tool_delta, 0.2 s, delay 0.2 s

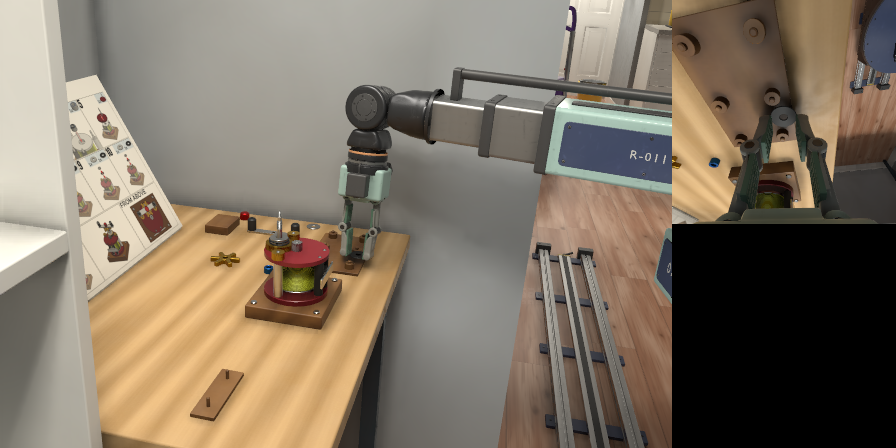R 55 435 1011, -6 99 -15, 93 0 -36, 26. Base. Camera 466, 2 36 93, 100 -4 0

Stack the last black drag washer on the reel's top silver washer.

R495499492500500499498 B500500500
